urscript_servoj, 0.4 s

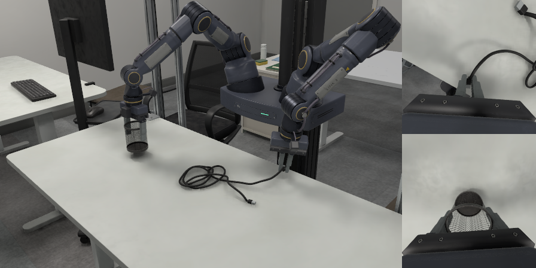R joints -24 67 -50 71 32 53 -23, 604 -210 86, 5 0 -100, -5 100 0, 79. L joints 54 44 39 113 -58 44 -119, 382 302 45, -4 -17 -99, 60 -79 11, 11. Torso joints 505. Camera 1326 954 679, -61 -68 -41, -73 68 -4
servoj([-0.4199, 1.1711, -0.8756, 1.2380, 0.5583, 0.9299, -0.3974]) # right
rq_move(71) # right
servoj([0.9440, 0.7667, 0.6787, 1.9756, -1.0152, 0.7696, -2.0829]) # left
rq_move(230) # left
set_torso([0.505])

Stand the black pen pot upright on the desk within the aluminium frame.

servoj([-0.4672, 1.0183, -0.8842, 1.5971, 0.5746, 0.7407, -0.5613]) # right
rq_move(97) # right
rq_move(255) # left
